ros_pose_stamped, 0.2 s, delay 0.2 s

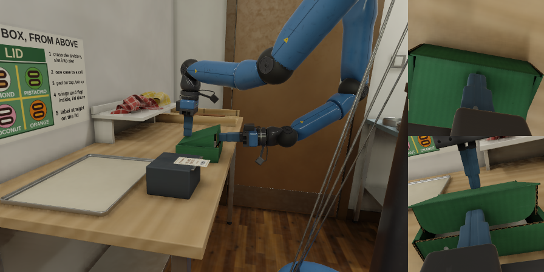R 463 -22 869, 98 21 -7, 21 -98 0, 0. L 588 4 878, 5 1 -100, 20 -98 0, 0. Base. Camera 209 850 1100, 34 -91 -24, -93 -35 3
right_pose: {position: {x: 0.4633, y: -0.0221, z: 0.8694}, orientation: {x: -0.728, y: -0.076, z: -0.677, w: 0.073}}
right_gripper: {position: 0.0000}
left_pose: {position: {x: 0.5884, y: 0.0037, z: 0.8781}, orientation: {x: -0.994, y: -0.103, z: -0.024, w: 0.001}}
left_gripper: {position: 0.0000}
base: {forward: 0.0000, left: 0.0000, turn_left: 0.000}

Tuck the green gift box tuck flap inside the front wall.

right_pose: {position: {x: 0.4652, y: -0.0220, z: 0.8698}, orientation: {x: -0.728, y: -0.076, z: -0.678, w: 0.073}}
right_gripper: {position: 0.0040}
left_pose: {position: {x: 0.5865, y: 0.0033, z: 0.8693}, orientation: {x: -0.995, y: -0.103, z: -0.013, w: 0.001}}
left_gripper: {position: 0.0005}
base: {forward: 0.0001, left: 0.0000, turn_left: 0.000}
